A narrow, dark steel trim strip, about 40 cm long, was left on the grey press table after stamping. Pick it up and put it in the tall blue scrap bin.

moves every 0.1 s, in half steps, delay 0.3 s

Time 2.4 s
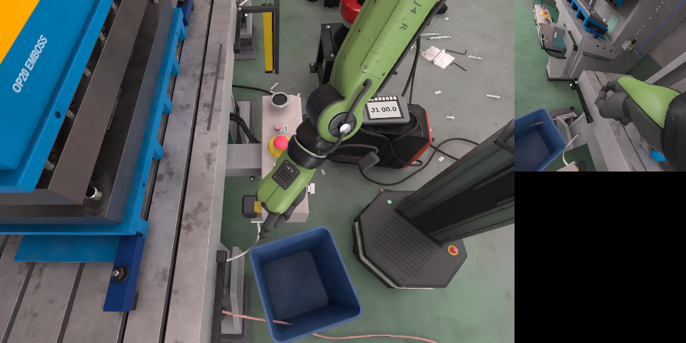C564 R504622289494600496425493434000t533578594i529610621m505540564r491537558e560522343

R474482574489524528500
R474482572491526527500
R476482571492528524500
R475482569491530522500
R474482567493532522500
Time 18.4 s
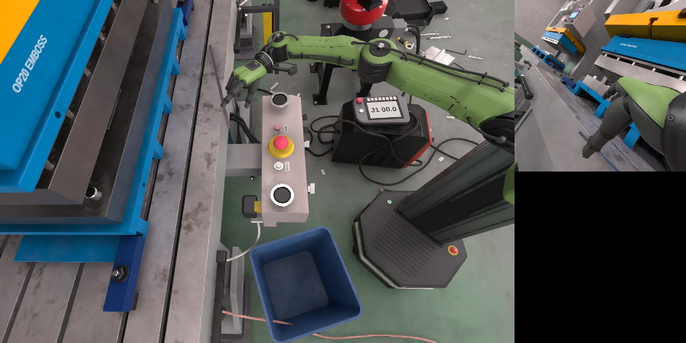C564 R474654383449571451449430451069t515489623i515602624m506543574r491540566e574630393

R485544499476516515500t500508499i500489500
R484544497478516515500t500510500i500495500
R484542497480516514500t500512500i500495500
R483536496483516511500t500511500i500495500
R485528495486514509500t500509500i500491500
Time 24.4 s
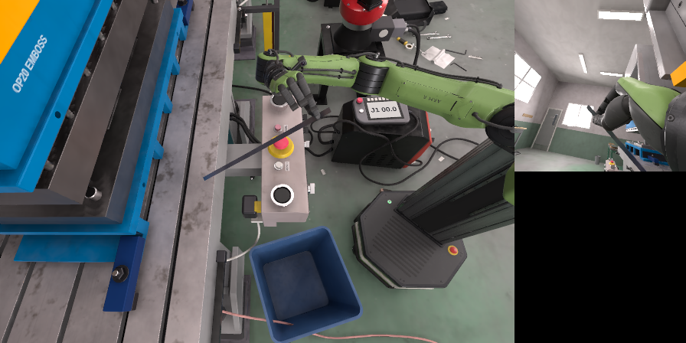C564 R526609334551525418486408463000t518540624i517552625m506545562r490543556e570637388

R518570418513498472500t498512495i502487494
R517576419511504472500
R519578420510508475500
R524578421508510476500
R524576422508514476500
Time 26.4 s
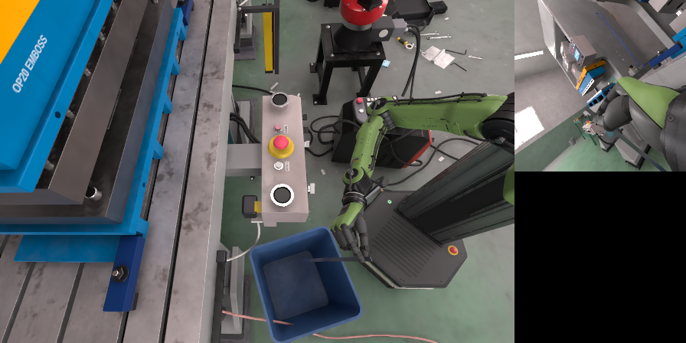C564 R553667270521509403412459478000t516540623i517551625m506545563r490543556e598682386

R495556470511526485500
R495550474512520487500
R496538482509512490500
R498528490508506493500
R500514496
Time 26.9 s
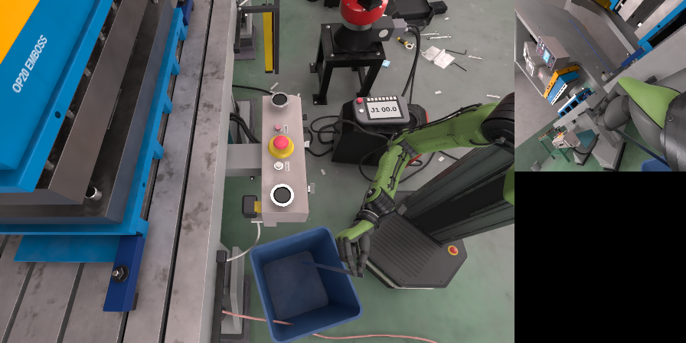C564 R552681262492513401405470503000t515540624i517551625m506545563r490543556e620702367

hold
R500500500500500500500
hold
hold
R500508500e499510503
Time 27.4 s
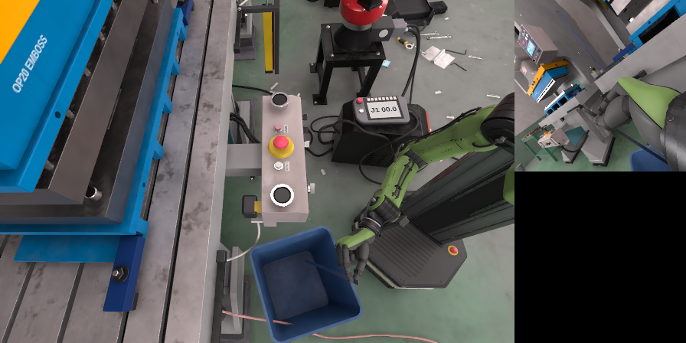C564 R552687260487519403404474508000t515540624i517551625m506545563r490543556e625706360

R500520500e498524501
R500536500e498538501
R500548500e503544501
R500556500e504546500
R500552500e504544500
R500546500e502544499
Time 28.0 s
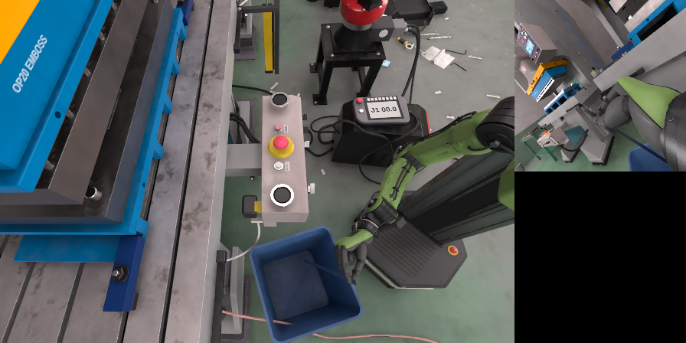C564 R551693260487519403404474508000t515540624i517551625m506545563r490543556e625710360

R500542500e500544500
R500542500t500512495e500544500
R500542500e500544500
R500542500e500544500
R500540500e498544501
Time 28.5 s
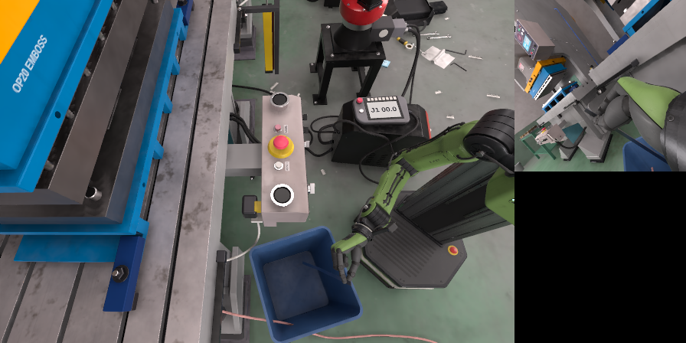C564 R551706260487519403404474508000t515540624i517551625m506545563r490543556e626721360

R500532500e494542502
R501516502e494528502
hold
R502498499
hold
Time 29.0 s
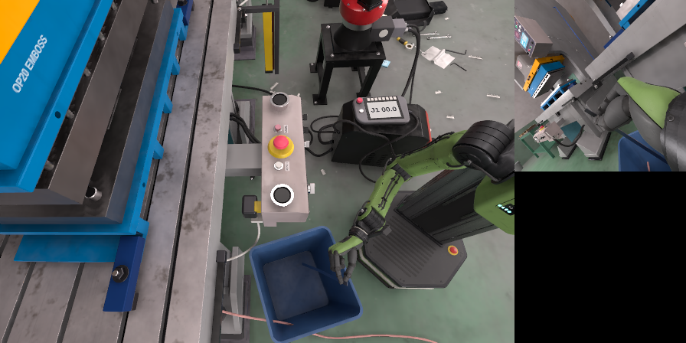C564 R551716260487519403404475508000t515540623i517551625m506545563r490543556e625733360

hold
R495526498506502498500
R492552495509504495500
R488578490516506492500
R485592489521508488500
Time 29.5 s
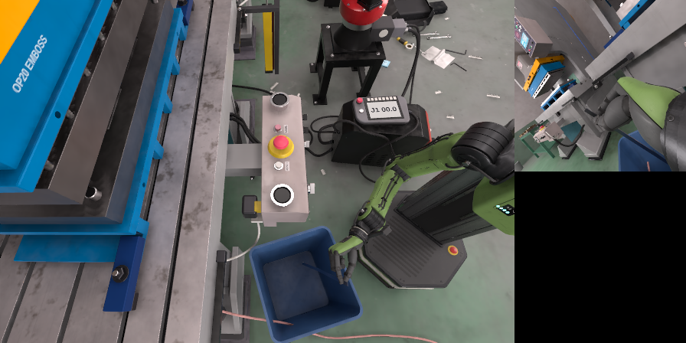C564 R552716260487519403404474508000t515540623i517551625m506545563r490543556e625734360

R483602489527508486500
R485604493531506486500
R486604497534504487500
R485604499536502487500
R485604501535502485500t501512496i502488495
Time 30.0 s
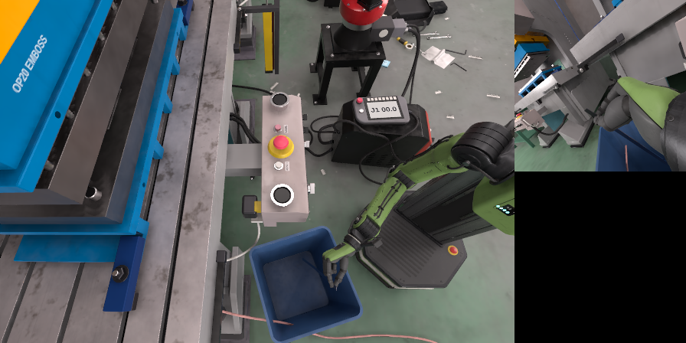C564 R548738258484537409402482510000t515540623i517551625m506545563r490543556e629736353

R486604503535500485500
R486602503537498486500
R486602503537496486500
R485604501535494485500
R485606501535494485500
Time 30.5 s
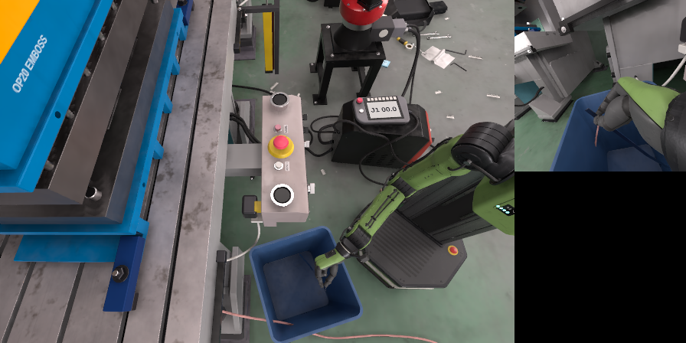C564 R545767258489565425401491506000t515540624i517551625m506545563r490543556e627737346

R485604501535490485500
R488602502535488485500
R488596502531488486500t504511496i502490496
R485588501527488488500
R484578502524490489500
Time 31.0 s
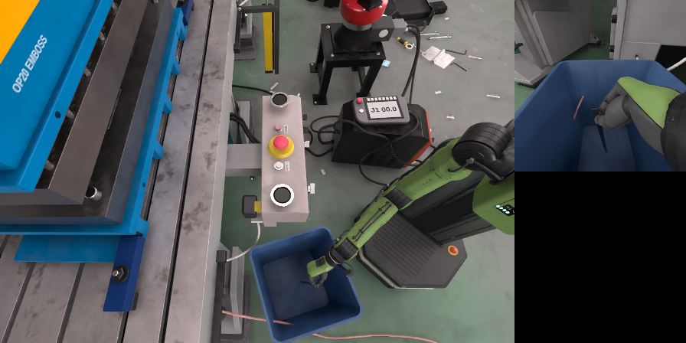C564 R542795259503586448400503499000t513542623i517549624m506545563r490543556e620736334

R486566503520490490500
R493550505516492492500
R498536505512492493500
R500524504509494496500t506511496
R500514504506496498500
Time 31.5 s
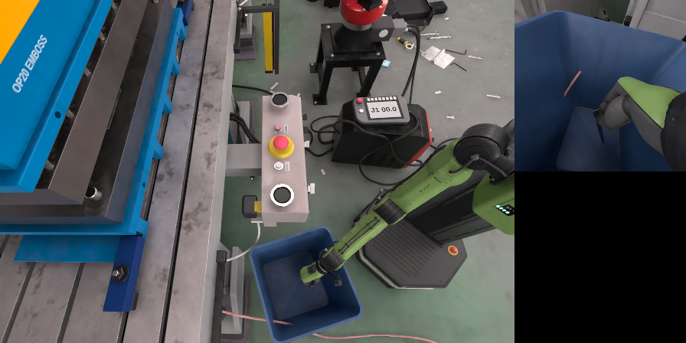C564 R540816260516594469401514491000t513542623i518551625m506545563r490543556e606730319

hold
Rt507512496
hold
hold
Rt503508497i501494497
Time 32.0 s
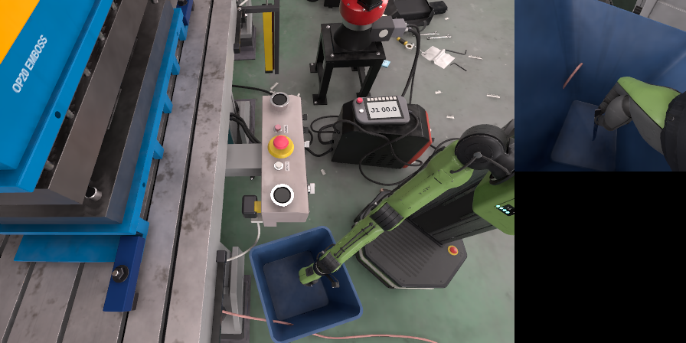C564 R539820260519595474402516488000t514542623i518550625m506545563r490543556e600725312

Rt500502499i500499499
Rt499498500i500502500
R500502500t500497500i500503500
Rt500496500i500503500
Rt500496500i499504500
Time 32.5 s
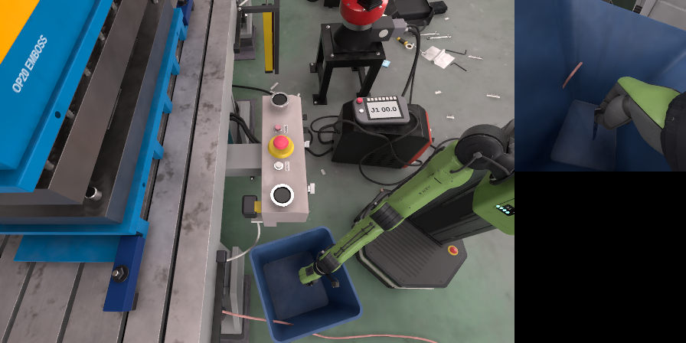C564 R540820261519595475402517488000t515543623i518549624m506545563r490543556e600725312

Rt500485501i498516501m500498504r500498504
Rm500497505r500499505
Rt500490501i498512501m500499505r500499505
Rm500500503r500499506
Rm500500502
